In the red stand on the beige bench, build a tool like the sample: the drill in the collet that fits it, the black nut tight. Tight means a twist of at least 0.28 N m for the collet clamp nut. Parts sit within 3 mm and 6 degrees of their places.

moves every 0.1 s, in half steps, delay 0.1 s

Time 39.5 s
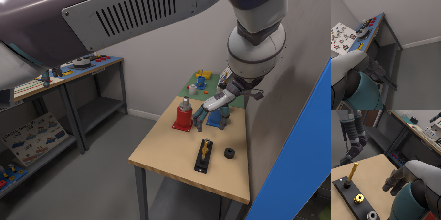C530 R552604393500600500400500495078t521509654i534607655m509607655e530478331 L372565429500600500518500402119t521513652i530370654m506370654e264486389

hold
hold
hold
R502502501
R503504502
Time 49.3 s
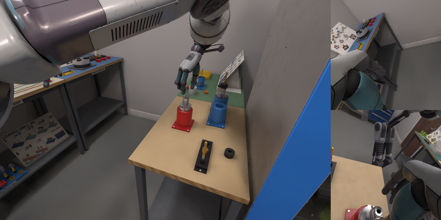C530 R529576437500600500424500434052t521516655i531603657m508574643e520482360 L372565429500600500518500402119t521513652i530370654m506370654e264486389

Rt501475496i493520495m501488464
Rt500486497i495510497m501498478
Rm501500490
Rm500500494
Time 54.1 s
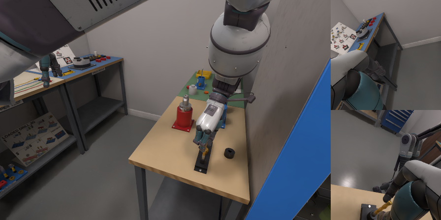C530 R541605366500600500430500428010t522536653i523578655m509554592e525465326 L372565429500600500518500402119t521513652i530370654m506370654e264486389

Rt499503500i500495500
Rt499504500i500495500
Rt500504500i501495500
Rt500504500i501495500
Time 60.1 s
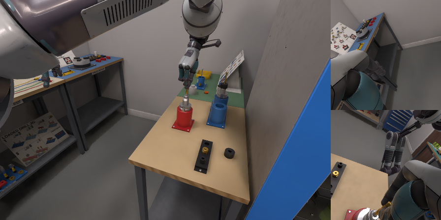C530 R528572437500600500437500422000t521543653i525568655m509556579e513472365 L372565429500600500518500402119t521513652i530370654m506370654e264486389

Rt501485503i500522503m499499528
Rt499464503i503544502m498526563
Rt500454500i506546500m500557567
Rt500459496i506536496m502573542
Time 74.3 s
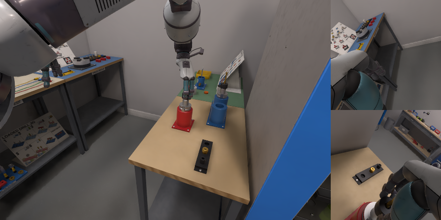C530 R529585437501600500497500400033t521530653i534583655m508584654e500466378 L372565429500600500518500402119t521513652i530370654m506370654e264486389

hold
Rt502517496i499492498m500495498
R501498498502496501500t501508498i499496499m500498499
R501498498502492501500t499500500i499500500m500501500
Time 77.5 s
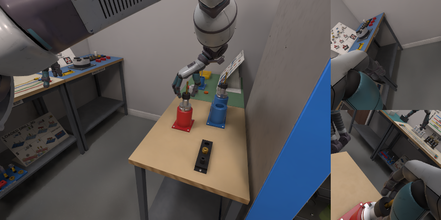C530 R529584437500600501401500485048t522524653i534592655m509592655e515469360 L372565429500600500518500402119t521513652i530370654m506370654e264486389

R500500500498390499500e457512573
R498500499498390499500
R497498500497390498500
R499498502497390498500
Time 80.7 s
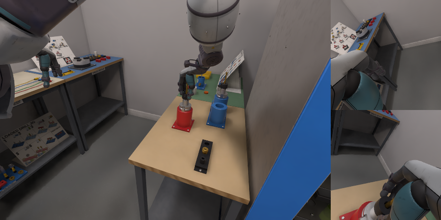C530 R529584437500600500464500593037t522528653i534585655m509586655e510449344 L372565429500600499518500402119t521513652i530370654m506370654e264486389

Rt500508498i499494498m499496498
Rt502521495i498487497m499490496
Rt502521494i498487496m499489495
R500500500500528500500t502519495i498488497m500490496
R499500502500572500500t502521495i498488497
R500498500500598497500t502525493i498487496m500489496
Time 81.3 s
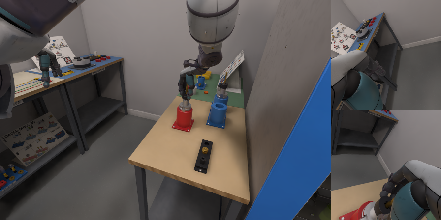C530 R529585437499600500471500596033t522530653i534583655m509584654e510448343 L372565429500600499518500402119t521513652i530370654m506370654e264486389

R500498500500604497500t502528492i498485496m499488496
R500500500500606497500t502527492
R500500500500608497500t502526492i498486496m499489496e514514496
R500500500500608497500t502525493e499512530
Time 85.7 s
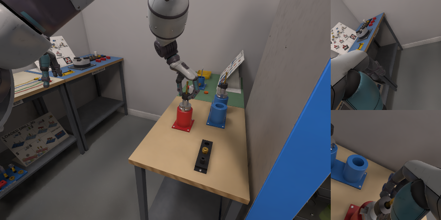C530 R529585437500600502580501440032t522530653i534583654m508583654e498453369 L372565429500600500518500402119t521513652i530370654m506370654e264486389

R501500498496608502500
R501500498497592500500
R502500497499550502500
hold
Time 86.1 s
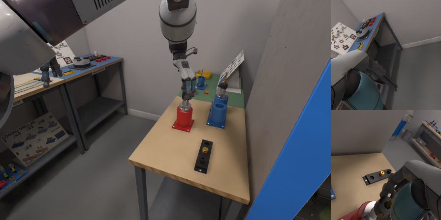C530 R529585437501600501517501401032t522531653i534583654m508583654e500464377 L372565429500600500518500402119t521513652i530370654m506370654e264486389

R501498498499502502500t502521495
R501500498497500500500t502519495i498489497
Rm501494498
Rt501518496
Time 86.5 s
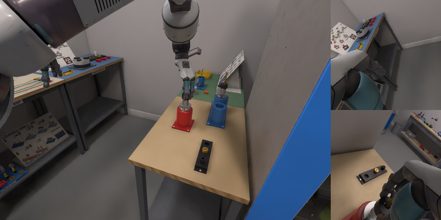C530 R529585437500600500510500401032t522531653i534583654m508583654e501466377 L372565429500600500518500402119t521513652i530370654m506370654e264486389

R500500497500498500500t501511498i499494499m500496499
R501500498500494500500t500502500i500499500m499499500
R501500498500490500500t500500499i500501500m499500500
R500500500500486500500t500500499m500501500
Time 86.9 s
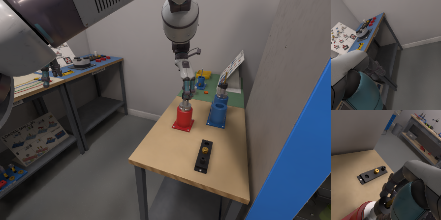C530 R529585437500600500512500401034t522530653i534583655m508584654e500466377 L372565429500600500518500402119t521513652i530370654m506370654e264486389

R500500500500468500500t500500499i500501500m500501500e488480498
R500498500500432500500i500501500m500502500
R497498500500402500500t500497501i500504500m500505500
R498498499500388500500t499494501i500507500m501508500e495444455
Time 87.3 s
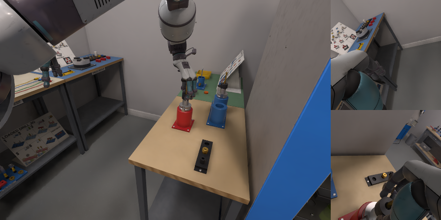C530 R529585437500600500538500408037t522528652i534585655m508586655e499461376 L372565429500600499518499402119t521513652i530370654m506370654e264486389

R498498499501386498500m501506500
R498496499503386500500t500499500m501502500
R498498499502388501500t500501500i499501500e515454427
R498500499502388501500
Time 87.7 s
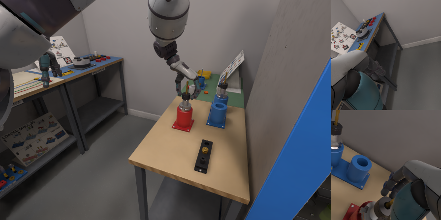C530 R529585437500600499594500466049t521523653i534591655m509592655e500451365 L372565429500600499518499402119t521513652i530370654m506370654e264486389

R497500500503386500500e525470418
R497500500504386501500
R498498499503388502500e531492417
R498500499503388502500
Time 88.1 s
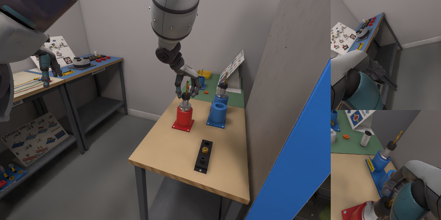C530 R529585438500600499588500547048t521524653i533592655m509592655e505445348 L372565429500600499518499402119t521513652i530370654m506370654e264486389

R500500500503386502500
R502498501503386502500
R502500501502388501500e511512506
R500500500500388503500
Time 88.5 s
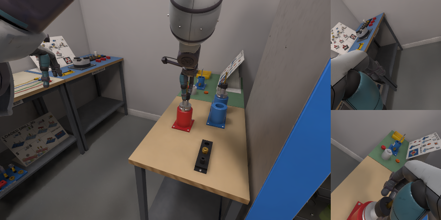C530 R528585438501600499525500597047t521524653i533592655m509592655e508445340 L372565429500600500518500402119t521513652i530370654m506370654e264486389

R501500498500388503500
R504502498499388504500
R504500498499388504500
R503500500498386503500
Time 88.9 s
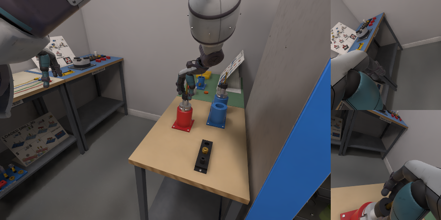C530 R528585437501600500445500584047t521524653i533592655m509592655e512452345 L372565429500600500518500402119t521513652i530370654m506370654e264486389

R502502501499388502500
R502502501499388502500e503570569
R503500500497388500500
R502500501497388500500
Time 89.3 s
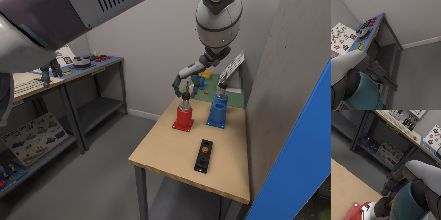C530 R528585437501600501401500515047t521524653i533592655m509592655e516467356 L372565429500600500518500402119t521513652i530370654m506370654e264486389

R500498503497388500500e466532581
R499500502497388500500
R499500502498386499500
R499500502498386499500e450480550
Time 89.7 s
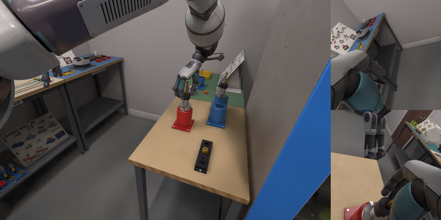C530 R529585437499600501422500438047t521524653i533592655m509592655e510474371 L372565429500600500518500402119t521513652i530370654m506370654e264486389

R499498502498388499500
R499498502500388497500
R499498502500386497500
R500498500500386497500
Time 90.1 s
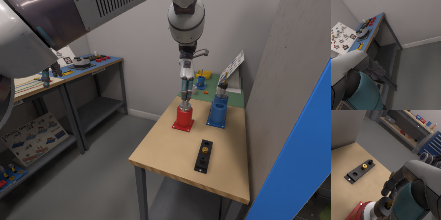C530 R529585437499600501493501400047t521524653i533592655m509592655e502468377 L372565429500600499518499402119t521513652i530370654m506370654e264486389

R500498500500388497500e479440475
R499498502501388498500
R497498500501386498500
R497498500501386498500e503446441
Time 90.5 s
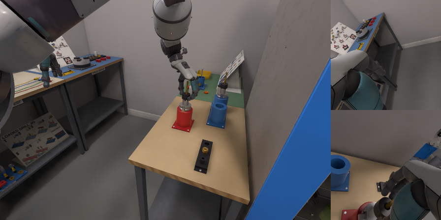C530 R529585437499600500569500428047t521524653i533592655m509592655e498456372 L372565429500600499518499402119t521513652i530370654m506370654e264486389

R499500502503386500500
R499500502502388501500
R498502499502388501500e525470418
R498500499503386502500
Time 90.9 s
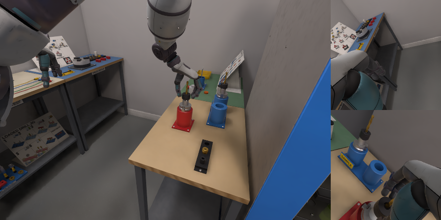C530 R529585437500600499600500503047t521524653i533592655m509592655e501447358 L372565429500600499518499402119t521513652i530370654m506370654e264486389

R497500500503386502500e533490414
R497500500503388502500
R498500499503388502500
R500498500503386502500
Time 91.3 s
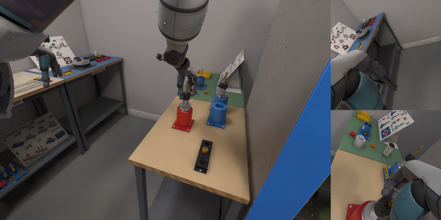C530 R529585437501600499565501576047t521524653i533592655m509592655e507444343 L372565429500600499518499402119t521513652i530370654m506370654e264486389

R502500501503386502500
R500500503502388504500e517526514
R501500498499406504500
R504500495499448504500
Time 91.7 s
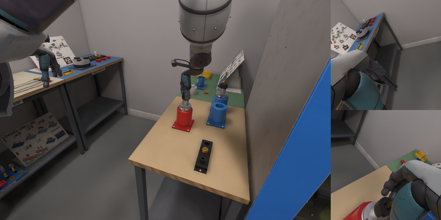C530 R528585438501600500487500599047t521524653i533592655m509592655e510447341 L372565429500600500518500402119t521513652i530370654m506370654e264486389

R501500498500482503500
hold
hold
hold
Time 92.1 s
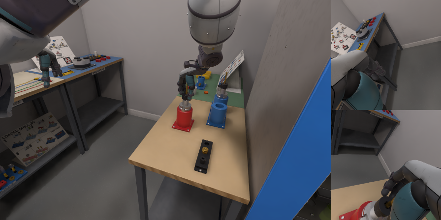C530 R529585437500600500464500593047t521524653i533592655m509592655e511450343 L372565429500600500518500402119t521513652i530370654m506370654e264486389

hold
R500502503
hold
hold
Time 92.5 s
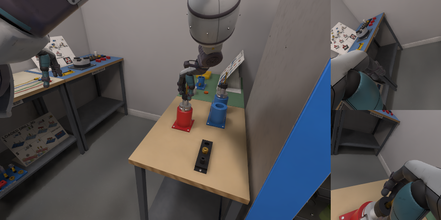C530 R529585437500600500464500593047t521524653i533592655m509592655e511450343 L372565429500600500518500402119t521513652i530370654m506370654e264486389

hold
Rt500503500i500497500m500497500
Rt500505500i500495500m500495500
Rt500505500i500495500m500495500
Rt500504500i500495500m500495500
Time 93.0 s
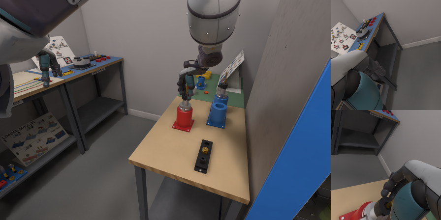C530 R529585437500600500464500593040t522527653i533588655m509588655e511450343 L372565429500600500518500402119t521513652i530370654m506370654e264486389

Rt500499500i500495500m500495500
Ri500495500m500495500
R500500500500518500500t500501500i501500500m500499500
R500500500500558500500t501514498i500496499m499495498
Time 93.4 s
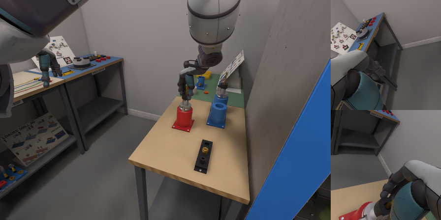C530 R528585438500600500465500594037t522526653i533583655m509584655e511450343 L372565429500600500518500402119t521513652i530370654m506370654e264486389

R498500499500594500500t502528493i499490497m499489496
R498500499500608500500t505539487i498483495m499484493
R497500500500610497500e496492489
R499498502500610497500t505537487i497481494m499482493
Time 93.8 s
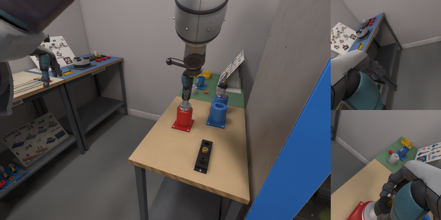C530 R529585437499600500531500595031t520531653i535583654m509582654e509446340 L372565429500600500518500402119t521513652i530370654m506370654e264486389

R498498503498608499500e486500537
R499498502498608499500t506537487e474500564
R499500502500610497500
R499500502498610496500e467516586
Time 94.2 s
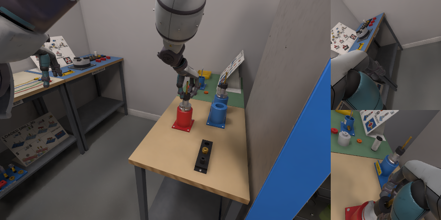C530 R529585437499600501590501544031t521531653i534582654m508582654e507446346 L372565429500600500518500402119t521513652i530370654m506370654e264486389

R499498502497610498500
R500498503497610500500
R500500503497610500500
R500500503498610499500e484544572
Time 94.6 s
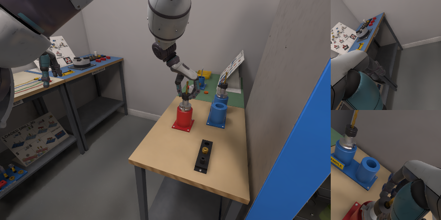C530 R529585437499600501594501465031t521531653i534582654m508581654e502451362 L372565429500600500518500402119t521513652i530370654m506370654e264486389

R500498503498608499500
R500500503497608500500
R502500501499610502500
R502498501499610502500
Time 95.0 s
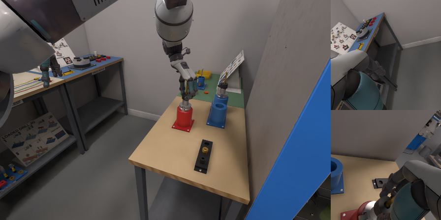C530 R528585437501600501540500408030t521531653i535582654m508581654e500460374 L372565429500600500518500402119t521513652i530370654m506370654e264486389

R502500501499610502500
R502500501499610502500
R501498498500610500500e532536485
R501498498500610500500
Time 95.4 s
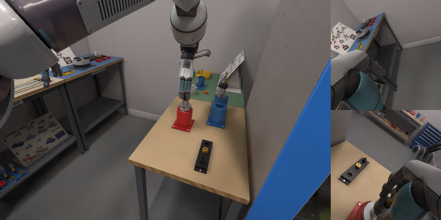C530 R528586438501600500461500408030t521531653i535582654m508581654e504471377 L372565429500600500518500402119t521513652i530370654m506370654e264486389

R501500498502610501500
R501498498502610501500i496480494m500484494
R501498498502610501500e541488430
R498500499502610501500
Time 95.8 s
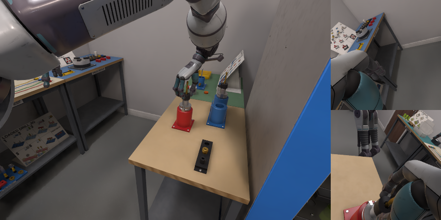C530 R529586438501600499407501464031t521531653i534583655m508581654e513474368 L372565429500600499518500402119t521513652i530370654m506370654e264486389

R498500499502610501500
R498498499502610501500e510444423
R498498499503610500500
R496500499503610500500
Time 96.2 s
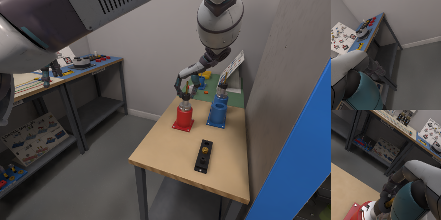C530 R529586438500600499410501543031t521531653i534582655m508581654e517466353 L372565429500600499518499402119t521513652i530370654m506370654e264486389

R496500499503610500500
R497500500501610498500
R497500500501610498500
R497500500501610498500
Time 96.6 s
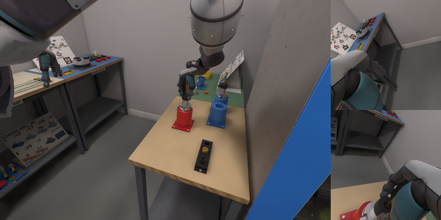C530 R529586438500600499468501595031t521531653i534582655m508581654e513452342 L372565429500600499518500402119t521513652i530370654m506370654e264486389

R497500500501610498500
R497500500500610497500
R497500500498610499500
R497500500498610499500e468488549
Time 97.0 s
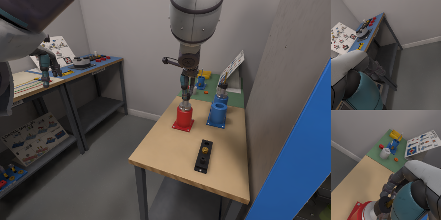C530 R529586437499600500547500588031t521531653i534582655m508581654e508445340 L372565429500600500518500402119t521513652i530370654m506370654e264486389

R496500502500610497500e461494571
R496500502498610496500
R499500502497610498500e461512587
R499500502497610500500
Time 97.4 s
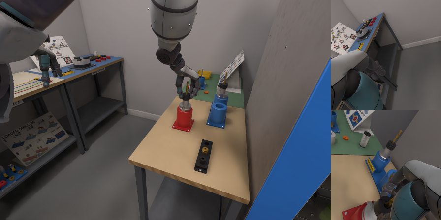C530 R529586437500600501596500527031t521531653i534582655m508581654e502444352 L372565429500600500518500402119t521513652i530370654m506370654e264486389

R499500502497610500500
R499500502497610500500e509558556
R499500502497610500500
R500500500497610500500
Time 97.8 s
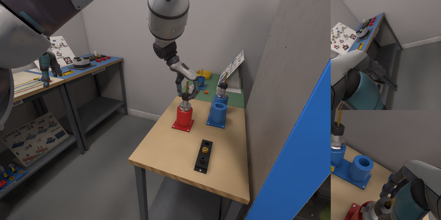C530 R529586438500600501586501449030t517531653i534582655m508582655e499451366 L372565429500600500518500402119t521513652i530370654m506370654e264486389

R497500500497594500500t512537488m500482493
R496500499499554502500t516536488
R495498496t520536488m499479492
hold
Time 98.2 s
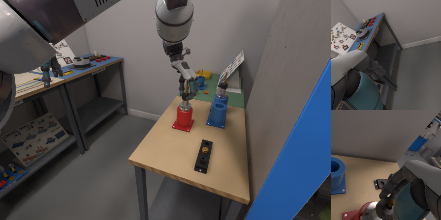C530 R529586438501600500550500413030t509532652i535580654m509585655e500461374 L372565430500600499518500402119t521513652i530370654m506370654e264486389

Rt523537488i496482493
R499498502i496480493m500483493
Rt512523494i497487496m500491496
Rt501504500i499497500m500499500
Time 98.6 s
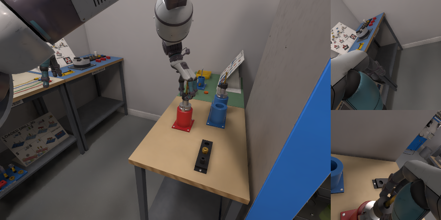C530 R528586437500600500550500413029t515532652i535582655m509581654e500461374 L372565429500600500518500402119t521513652i530370654m506370654e264486389

Rt499500500i500499500m499501500
Rt499499500i500500499m500501500
Ri500500499m500501500
Rt501499500i499500500m500501500
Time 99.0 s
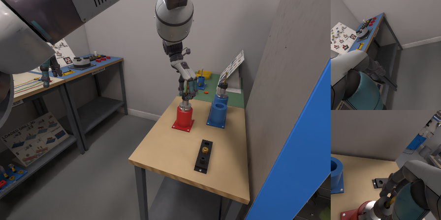C530 R528586437500600500549500413033t512530653i535584655m508583655e500461374 L372565429500600500518500402119t521513652i530370654m506370654e264486389

Rt501496499i499503500m500504499
Rt505493500i499507500m500508499
Rt506492500i499511499m501512499
Rt506492501i500510500m501511500
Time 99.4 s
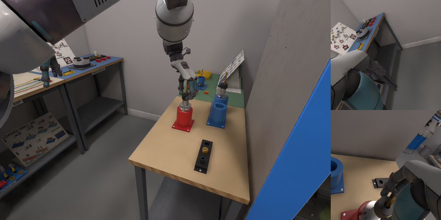C530 R528585438500600501549500413045t516525652i534590655m508590654e500461374 L372565429500600500518500402119t521513652i530370654m506370654e264486389

Rm501506501
Rt502497501
hold
Rt501500500
R500492500
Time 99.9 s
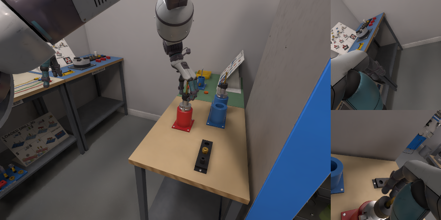C530 R528586438500600500549500413059t520518653i534597655m509598655e500461374 L372565429500600500518500402119t521513652i530370654m506370654e264486389

R500470500
R500446500
R500424500
R501414498
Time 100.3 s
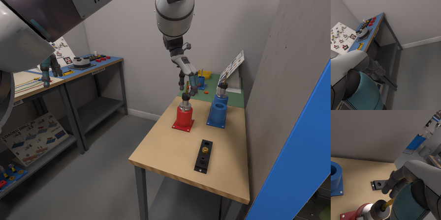C530 R529578438500600501549501413059t521518653i534597655m509598655e500458372 L372565429500600499518499402119t521513652i530370654m506370654e264486389

R500410500
R499418502e483462479
R499434502
R500456500
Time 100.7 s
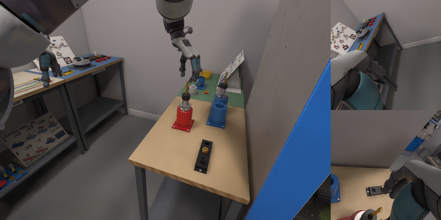C530 R528559437500600501549501413059t521518653i534598655m509598655e498449365 L372565429500600499518500402119t521513652i530370654m506370654e264486389

R502478501
hold
hold
hold
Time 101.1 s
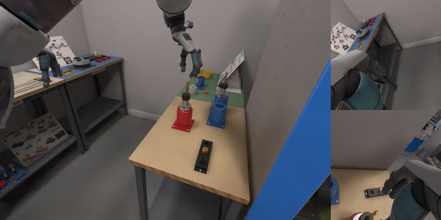C530 R529555437500600501549501413059t521518653i534598655m509598655e497447364 L372565429500600500518500402119t521513652i530370654m506370654e264486389

hold
hold
hold
hold
